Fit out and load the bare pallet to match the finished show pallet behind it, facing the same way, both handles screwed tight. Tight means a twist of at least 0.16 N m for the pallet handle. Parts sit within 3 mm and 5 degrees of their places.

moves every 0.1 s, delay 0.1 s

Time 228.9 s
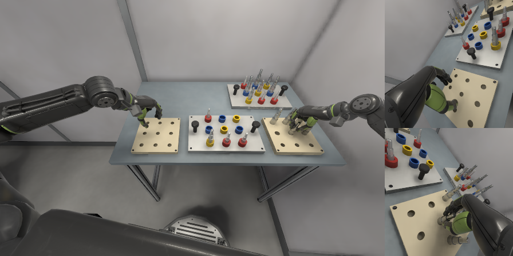C551 R617625347499600500449499586009t515535625i524559626m506558625r490540561l479540555e629572253 L461610346501600501442501419046t515484624i523422626m507423625r490459566l479461559e382562286

R499481499l500500498
R498469499t502513495m500494497r500501497l500500498
R494460500t501514495i498491497m500493497l500500498
R486457500500501500500t501515495r500501498l500501498
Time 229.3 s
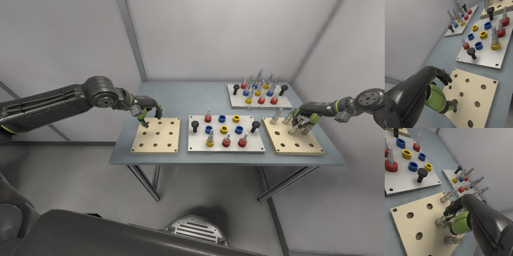C551 R617616347499600500449499586009t515535624i524559626m506558625r490540558l479541553e629568253 L461610346501600501442501419046t515484624i523422626m507423625r490459566l479461559e382562285

R472463500500502500500r500501499
R460471501500502500500r500501499
R452483501500503500500e497493509
R449492501500504500500e496495510
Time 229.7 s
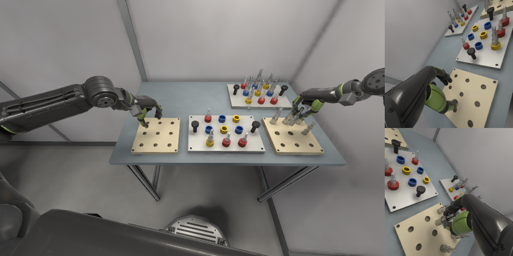C551 R603603348499600500451499587008t515535624i524559626m506558625r490541557l478542551e629564255 L461610346501600501442501419046t515484624i523422626m507423625r490459566l479461559e382562285

R448497501500504500500r500501499
R448498501500505501500
R448498501500506501500
R448498501500505500500
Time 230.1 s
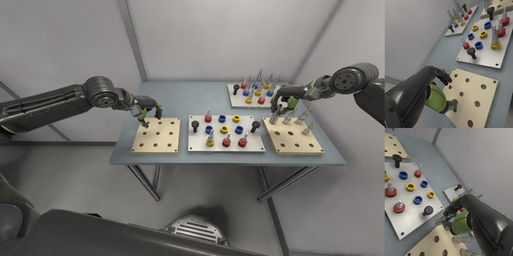C551 R581602349499600500458499591008t515535624i524559626m506558625r490542556l478542551e626565262 L462610346501600501442501419046t515484624i523422626m507423625r490459566l479461559e382562285

R448498501500505500500
R448499501500505500500e481500527
R448502500500504500500e479499528
R450507500501503500500
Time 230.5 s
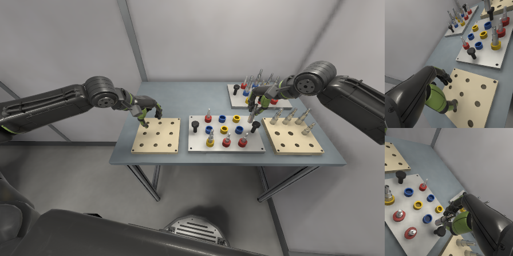C551 R558602350499600500464500593008t515535624i524559626m506558625r490542556l478542551e618565273 L462610346501600501442501419046t515484624i523422626m507423625r490459566l479461559e382562285

R457515500500502500500
R466519500500502501500
R480520500
R491516499
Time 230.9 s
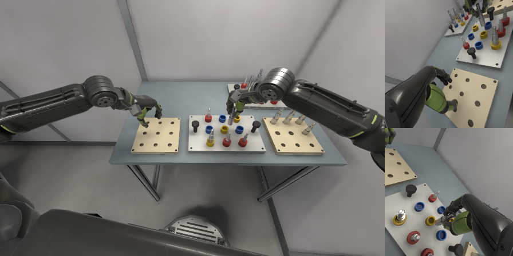C551 R541609350498600500467500595008t515535624i524559626m506558625r490542556l478542551e610569281 L462610346501600501442501419046t515484624i523422626m507423625r490459566l479461559e382562285

R498509499
R500503498
hold
hold
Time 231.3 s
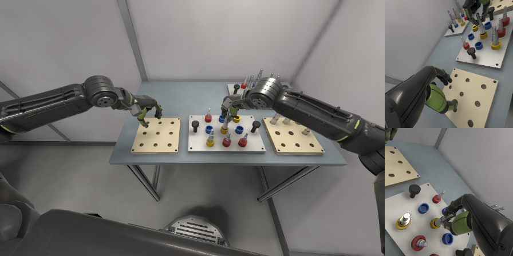C551 R539613350498600500468500595008t515535624i524559626m506558625r490542556l478542551e610570281 L462610346501600501442501419046t515484624i523422626m507423625r490459566l479461559e382562285

hold
hold
hold
R502498499
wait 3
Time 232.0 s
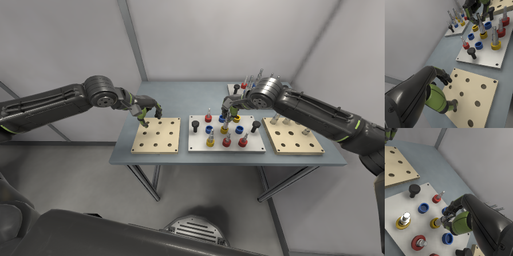C551 R540613350498600500468500595008t515535624i524559626m506558625r490542556l478542551e610570281 L462610346501600501442501419046t515484624i523422626m507423625r490459566l479461559e382562285

R501499499t501514496r499501500
R500500500
R500501500500500499500
R500502499
R501503499
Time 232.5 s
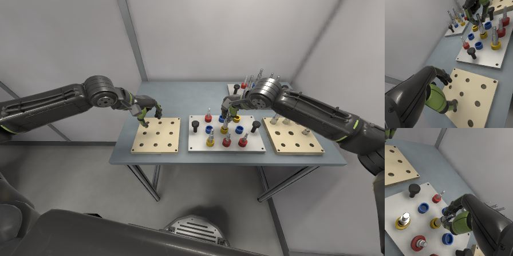C551 R540614351499600500468500595009t515535625i524559626m506558625r490543556l478542551e609571281 L462610346501600501442501419046t515484624i523422626m507423625r490459566l479461559e382562285

R501503498
R501503498
R500504499
R500504499
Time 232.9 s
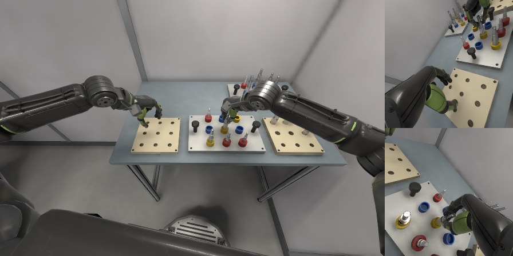C551 R540616351499600500468500595009t515535625i524559626m506558625r490543556l478542551e609572281 L462610346501600501442501419046t515484624i523422626m507423625r490459566l479461559e382562285

R500503499
R501503499
R501503499
R501503499
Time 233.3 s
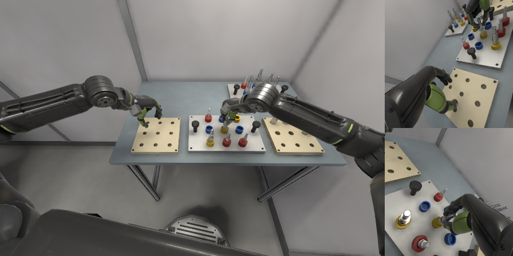C551 R540618351499600500468500595009t515535625i524559626m506558625r490543556l478542551e609573281 L462610346501600501442501419046t515484624i523422626m507423625r490459566l479461559e382562285

R501503498
R500502498
hold
R501500499
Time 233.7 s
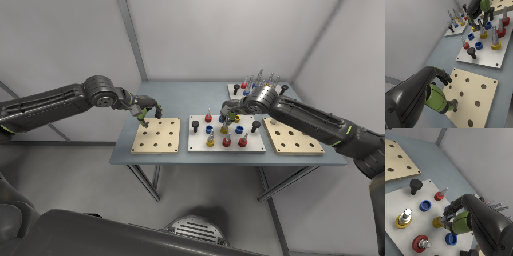C551 R540619351499600500468500595009t515535625i524559626m506558625r490543556l478542551e609574281 L462610346501600501442501419046t515484624i523422626m507423625r490459566l479461559e382562285

R501500499i498490496
hold
Rt500507498i499495499m500497499
Rt500501500i500501500m500501500
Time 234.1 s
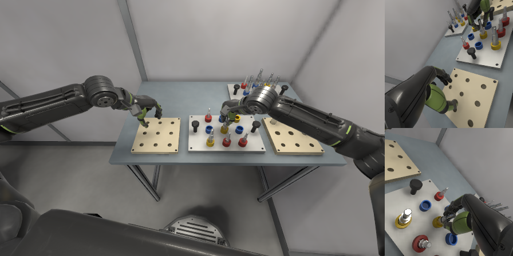C551 R540619351499600500468500595009t515534625i524559626m506558626r490543556l478542551e609574281 L462610346501600501442501419046t515484624i523422626m507423625r490459566l479461559e382562285

R500497499t500498500i500503500m500503500
R501495499t500496500i500505500m500504500
R501487499t500491500i500509500m500510500r500499502l500499501
R501475499t500492500r500500504l500499504e502485502
R503468499t500495500i500504500m500506500r500498506l500499503
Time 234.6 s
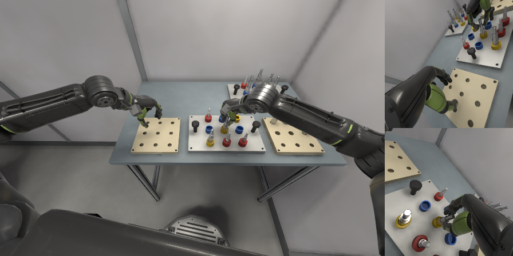C551 R540616350499600500468500595023t515528625i524566626m506565626r490542557l478541552e609571281 L462610346501600501442501419046t515484624i523422626m507423625r490459566l479461559e382562285

R509467498500501500500m500501500r500499503l501499505
R520474498500502500500t500501500r501497504
R534483498500503500500r500498503l500500503
R545492497500505501500r500499503l500500502
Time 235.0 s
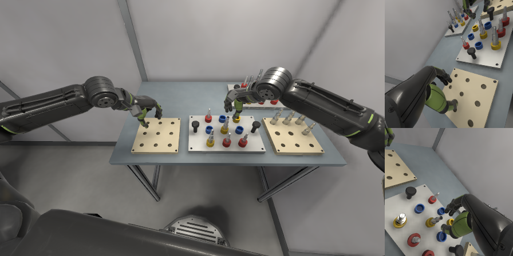C551 R546604350499600500469500595028t515525625i524568626m506568626r490540563l478540557e614566278 L462610346501600501442501419046t515484624i523422626m507423625r490459566l479461559e382562285

R551497497500506501500r500500502
R553499497500506500500
R554499497500507500500r500501501l501500501e520495473
R554499496500508500500r500501501
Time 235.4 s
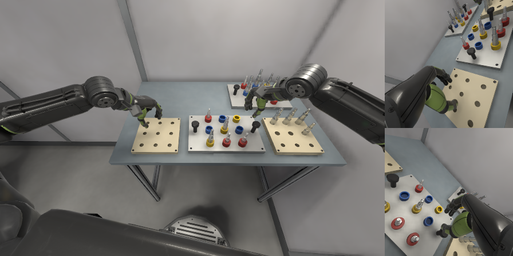C551 R570603349499600500479500598027t515526625i524568626m506568626r490540565l478540559e623565266 L462610346501600501442501419046t515484624i523422626m507423625r490459566l479461559e382562285

R553499497500508500500
R553500497500507500500l500499500
R554499497500507500500l500499500
R554499497500508499500
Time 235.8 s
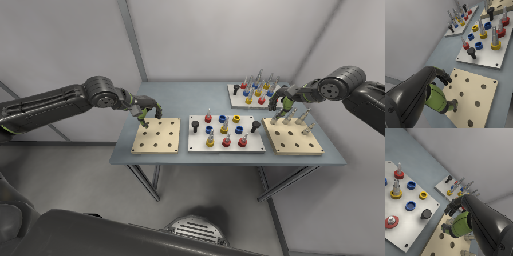C551 R591603349499600500489499599027t515526625i524568626m506568626r490540566l479539559e629564256 L462610346501600501442501419046t515484624i523422626m507423625r490459566l479461559e382562285

R553499497500508499500
R553499497500507500500
R553501497500506500500e505496487
R550507497500506500500e503498491
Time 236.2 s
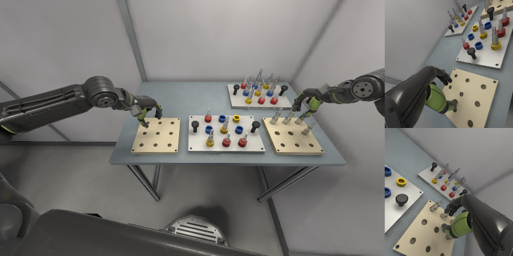C551 R614603348499600500500500600027t515526625i524568626m506568626r490540566l479539559e632563249 L461610346501600501442501419046t515484624i523422626m507423625r490459566l479461559e382562285

R544515497500505500500e502501494
R534525498500503499500e500507496
R520531498501502499500e500509498
R508529499e499510499
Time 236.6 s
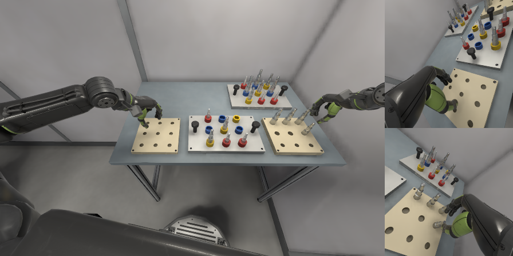C551 R631612347499600500506500600027t515526625i524568626m506568626r490540566l479539559e632565247 L461610346501600501442501419046t515484624i523422626m507423625r490459566l479461559e382562286

R502523499e499508501
R499513500
R499506499
hold
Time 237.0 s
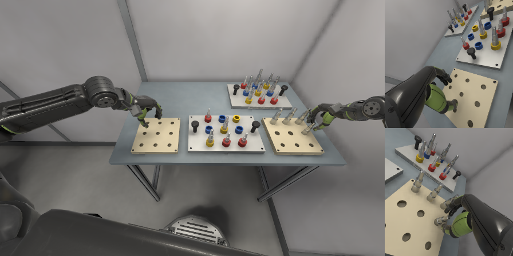C551 R633621347499600501507499600027t515526625i524568626m506568626r490540566l479539559e632567247 L461610346501600501442501419046t515484624i523422626m507423625r490459566l479461559e382562285

hold
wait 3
R498499499
hold
hold
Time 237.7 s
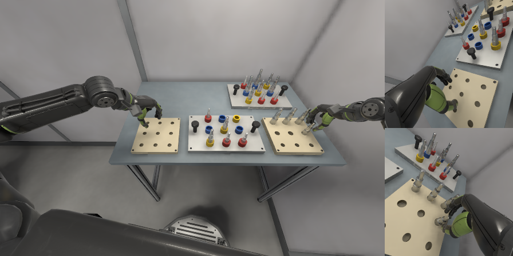C551 R633621347499600501507499600027t515526625i524568626m506568626r490540566l479539559e632567247 L461610346501600501442501419046t515484624i523422626m507423625r490459566l479461559e382562285

hold
R499503499t500507500i500493500m500494500
R499507499
R499508499t500507499i500493499m500494499
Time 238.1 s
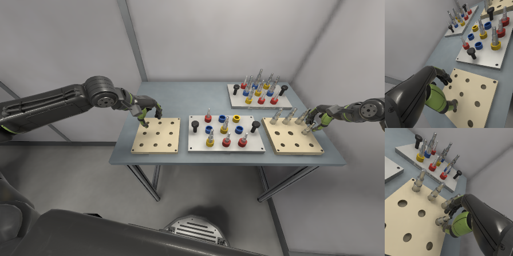C551 R632623347499600501507499600016t515532625i524562626m506563626r490540566l479539559e632568247 L461610346501600501442501419046t515484624i523422626m507423625r490459566l479461559e382562285

R499507499t500507499i500493499m500494499
R500505499i500494500m500495500
R500502499t500499500i500499500m500496500
Rt500505498i499499499m500499499
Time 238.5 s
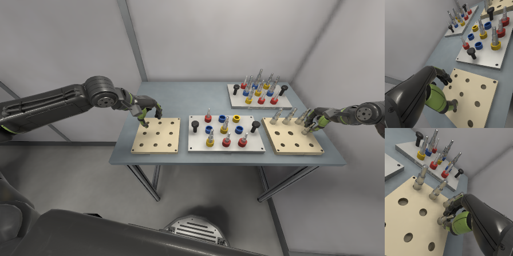C551 R632625347499600501507499600011t515533625i524558626m506559626r490540566l479539559e632569247 L462610346501600501442501419046t515484624i523422626m507423625r490459566l479461559e382562286

Rt501511497i499497498m500497498r500500497l500501498
Rt501514496i499495498m500497498l501500497
Rt501510497i499496498r500500497l501501497
Rt501511497i499494498m499495498r500500497l501501498
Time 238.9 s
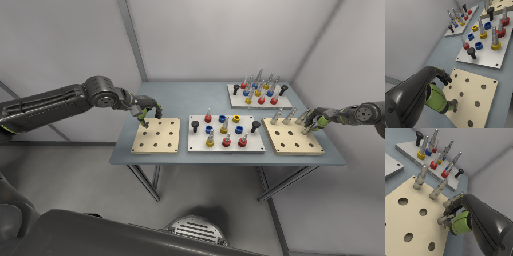C551 R632625347499600501507499600009t515535624i524559625m506560625r490540563l479540556e632569247 L462610346501600501442501419046t515484624i523422626m507423625r490459566l479461559e382562286

R500496499r500500497l500500498
R500491499r500500497l500500498
R499479500t501511496r500500497l500500498
R498466500500500500500t501512496i498493498m500494498l500501498
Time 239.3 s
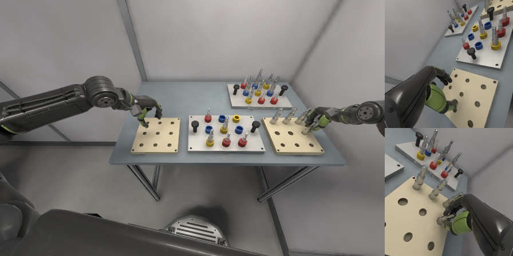C551 R632620347499600501507500600009t515536624i524559625m506559625r490540559l479540554e632568247 L461610346501600501442501419046t515484624i523422626m507423625r490459566l479461559e382562285

R497456500t501513495m500494497r500501497l500501498
R493454500t501512496l500501498
R481460504500499500500
R468469508500498500500i499492497r499501499l500501499
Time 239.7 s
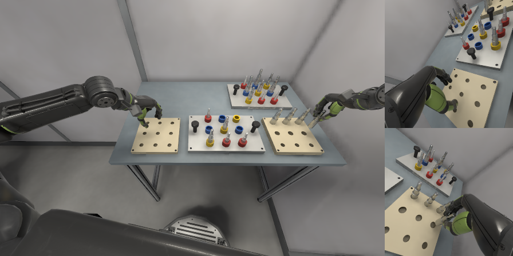C551 R629604348499600501507499600009t515536624i524559625m506559625r490541557l478541552e632563248 L461610346501600501442501419046t515484624i523422626m507423625r490459566l479461559e382562286

R457482511500497500500
R450491513500496500500e492497521
R447496514500496500500r500502499e490499523
R447497513500495500500e488501525
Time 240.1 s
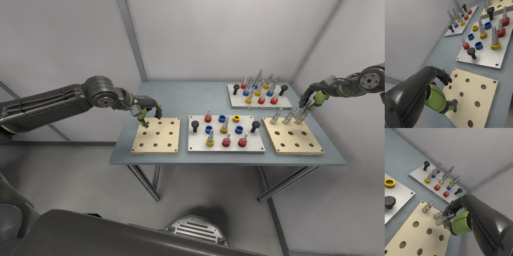C551 R606600354499600500500500600008t515536624i524558625m506559625r490543556l478542551e629562256 L462610346501600501442501419046t515484624i523422626m507423625r490459566l479461559e382562285

R447498513500495500500e486502526
R448498513500495500500e484502527
R447498513500495500500e482500528
R448500513500495500500e479499530
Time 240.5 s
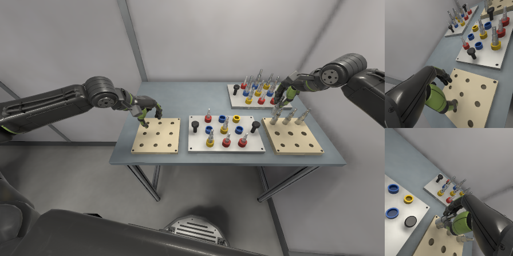C551 R583600360499600500493500600008t515536624i524558625m506559625r490543556l478542551e622562268 L461610346501600501442501419046t515484624i523422626m507423625r490459566l479461559e382562285

R447503513500496500500
R449509513501497500500
R455518511501498500500
R463524509500498501500
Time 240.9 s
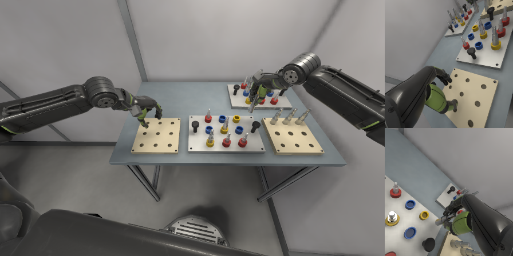C551 R564605366499600500489500599008t515536624i524558625m506559625r490543556l478542551e612565280 L462610346501600501442501419046t515484624i523422626m507423625r490459566l479461559e382562285

R476523505
R489518502
R498510499501500500500
hold
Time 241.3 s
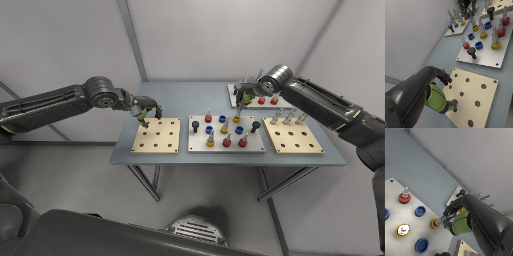C551 R557613367499600500488500599008t515536624i524558625m506559625r490543556l478542551e608569282 L462610346501600501442501419046t515484624i523422626m507423625r490459566l479461559e382562285

R501499498
hold
hold
hold
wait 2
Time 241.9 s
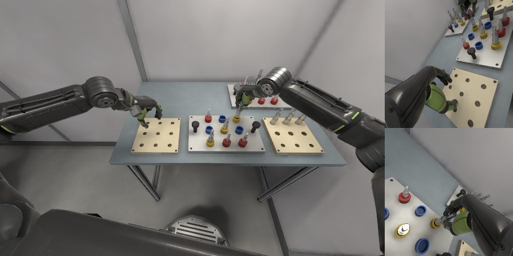C551 R557613367499600500488500599008t515536624i524558625m506559625r490543556l478542551e608570282 L462610346501600501442501419046t515484624i523422626m507423625r490459566l479461559e382562285

R501498499
R502498499
hold
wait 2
R500499498
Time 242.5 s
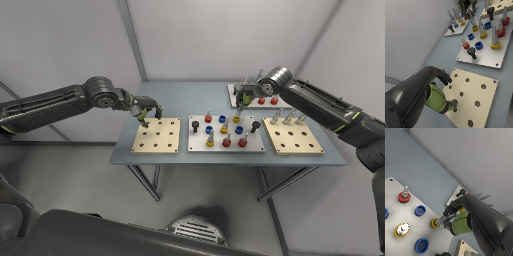C551 R558613367499600500488500599008t515536624i524558625m506559625r490543556l478542551e608569282 L462610346501600501442501419046t515484624i523422626m507423625r490459566l479461559e382562285

R500501498
R500503499
R500503499
R500503499
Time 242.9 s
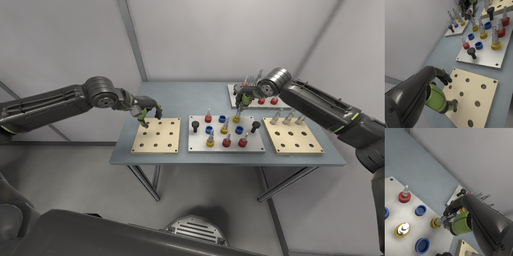C551 R557615367499600500488500599008t515536624i524558625m506559625r490543556l478542551e608570282 L462610346501600501442501419046t515484624i523422626m507423625r490459566l479461559e382562285

R501504499
R501504499t502512496i497492497
R500504499
R500504499
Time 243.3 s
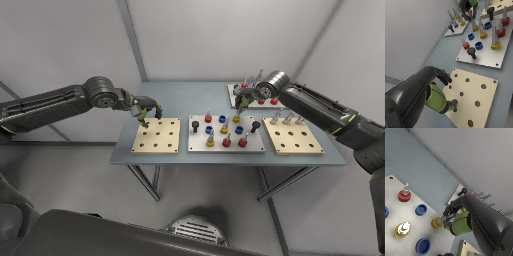C551 R557617367499600500488500599008t515536624i524558625m506559625r490543556l478542551e608571282 L462610346501600501442501419046t515484624i523422626m507423625r490459566l479461559e382562285

R500504498
R501504498
R501504499
R501502499
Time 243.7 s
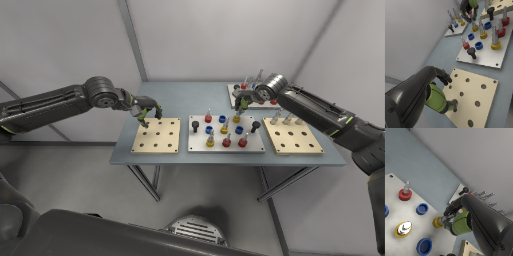C551 R557620367499600500488500599009t515535624i523558625m505559624r490543556l478542551e608573282 L462610346501600501442501419046t515484624i523422626m507423625r490459566l479461559e382562285

hold
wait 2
Rt501506498i500496499m500497499
Rt500501500i500500501m500500501
R501496499t500498500i500502500m500502500e500494502
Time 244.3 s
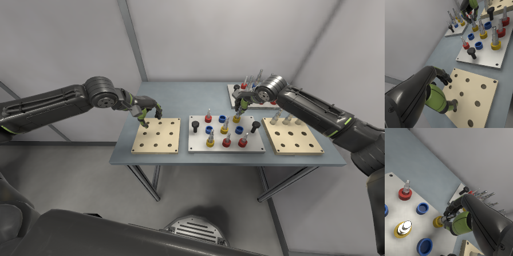C551 R557620368499600500488500599009t515535624i523558625m505559624r490543556l478542551e608573282 L462610346501600501442501419046t515484624i523422626m507423625r490459566l479461559e382562285

R501491499t500496500i500504500m500504500e500491503
R500480499t500490500i500511500m500510500r500499502l500499501e500489503
R501469498t500490500i500510500r500498505l501498505e500488503
R506460498500498500500t500493500i500506499m501506500r500499504l500499503e503483501
